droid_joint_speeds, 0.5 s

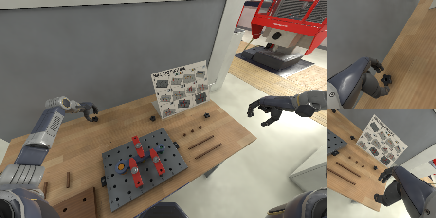R joints 76 61 -43 98 75 -101 -21, 433 -397 1093, 0 0 -100, 90 44 0, 41, tips 15 19 124, 24 74 125, 7 75 126, -10 40 66, -21 39 60. L joints 57 59 -60 56 57 -58 -15, 615 449 902, 0 0 -100, -100 4 0, 51, tips 15 -14 124, 24 -80 125, 6 -80 125, -10 -40 66, -21 -39 60. Torso joints 619. Base. Head 0 46. Camera 114 0 1481, 70 0 -72, 0 -100 0

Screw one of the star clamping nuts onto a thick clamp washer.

[0.00, 0.00, 0.00, 0.00, 0.00, 0.00, 0.00, 0.57, 0.000, 0.000, 0.000, 0.000, 0.000, 0.000, 0.000, 0.000, 0.000, 0.000, 0.000, 0.000, 0.000, 0.000, 0.000, -0.02, -0.03, -0.06, -0.09, 0.03, 0.11, -0.04, 0.47, 0.000, 0.000, 0.000, 0.000, 0.000, 0.000, 0.000, 0.000, 0.000, 0.000, 0.000, 0.000, 0.000, 0.000, 0.000, 0.000, 0.000, 0.000, 0.000, 0.00, 0.00]
